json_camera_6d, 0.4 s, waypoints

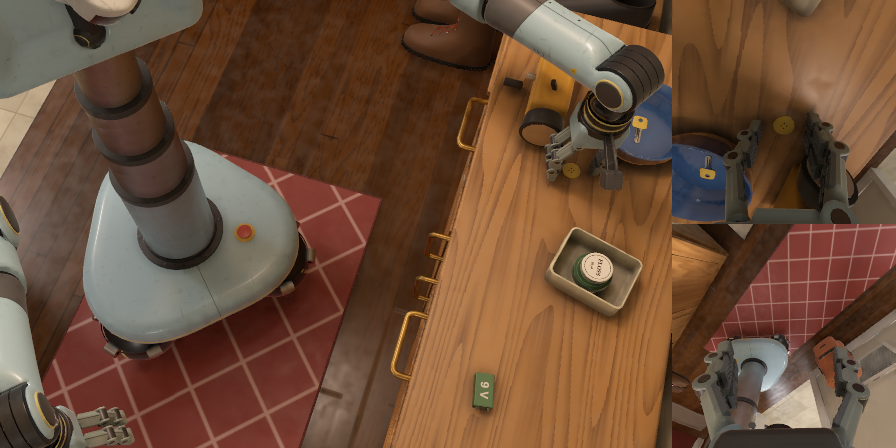R -338 299 989, -1 39 92, -89 42 -19, 104. L 364 -87 1153, -1 41 91, -100 -4 1, 53. Camera 1847, 0 -41 -91
{"right": {"position": [-0.338, 0.299, 0.989], "rotation": [0.457, 0.820, -0.345, -0.890, 0.416, -0.189], "gripper": 0.104}, "left": {"position": [0.364, -0.087, 1.153], "rotation": [-0.041, 0.910, -0.413, -0.999, -0.042, 0.007], "gripper": 0.053}}

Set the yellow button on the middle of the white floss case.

{"right": {"position": [-0.338, 0.299, 0.989], "rotation": [0.457, 0.817, -0.352, -0.890, 0.415, -0.192], "gripper": 0.104}, "left": {"position": [0.364, -0.084, 1.160], "rotation": [-0.048, 0.910, -0.412, -0.999, -0.043, 0.020], "gripper": 0.053}}
